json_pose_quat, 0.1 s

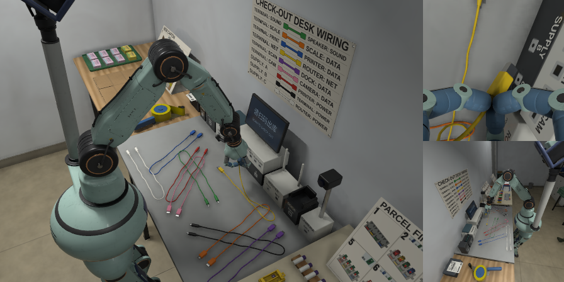R 517 -41 123, 27 8 -96, 95 -19 25, 2, tips 0 -11 133, 8 4 131, -5 5 134. Base. Camera -78 -919 1112, 36 68 -63, 88 -47 0
{"arm": {"position": [0.517, -0.041, 0.123], "rotation": [0.055, 0.761, 0.633, 0.129], "gripper": 0.002, "thumb": [0.000, -0.011, 0.133], "index": [0.008, 0.004, 0.131], "middle": [-0.005, 0.005, 0.134]}, "base": [0.000, 0.000, 0.000]}

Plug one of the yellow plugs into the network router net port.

{"arm": {"position": [0.512, -0.065, 0.125], "rotation": [0.090, 0.802, 0.575, 0.130], "gripper": 0.000, "thumb": [0.000, -0.005, 0.130], "index": [0.004, 0.003, 0.128], "middle": [0.003, -0.002, 0.127]}}
